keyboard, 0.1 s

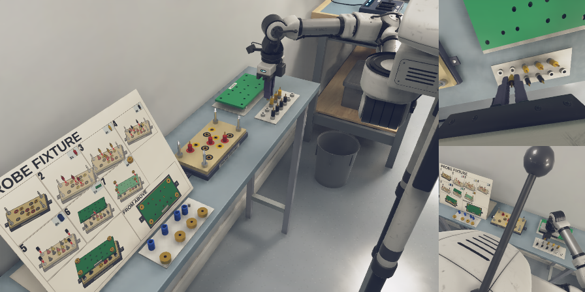R 157 637 1104, 0 100 0, 51 0 86, 12. Base. Camera 710, -1 61 79, 100 1 0

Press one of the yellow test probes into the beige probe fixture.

> a9 r13 s6 x12
